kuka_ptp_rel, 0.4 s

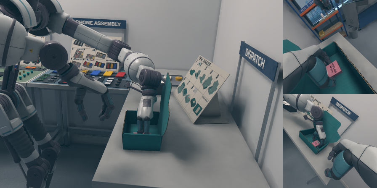R joints 64 107 -62 126 86 -35 7, 483 -493 1049, 0 0 -100, 95 32 0, 36, tips 21 30 153, 30 86 154, 6 86 154. L joints 84 4 -84 74 81 -53 -25, 655 -302 877, 0 0 -100, -2 100 0, 58, tips 22 -18 153, 30 -96 155, 6 -97 154. Torso joints 515. Base. Camera 672 -1303 1447, -3 93 -36, 100 5 4

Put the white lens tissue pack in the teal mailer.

R: PTP_REL {A1 0.05, A2 0.04, A3 0.06, A4 0.05, A5 0.02, A6 -0.03, A7 0.02}
R: GRIP(36.0)
L: PTP_REL {A1 3.91, A2 1.06, A3 1.33, A4 3.88, A5 0.83, A6 -2.77, A7 4.39}
L: GRIP(57.6)
L: SET_index({index_x 0.0, index_y -1.1, index_z 0.1})
L: SET_middle({middle_x -0.1, middle_y 1.1, middle_z 0.4})
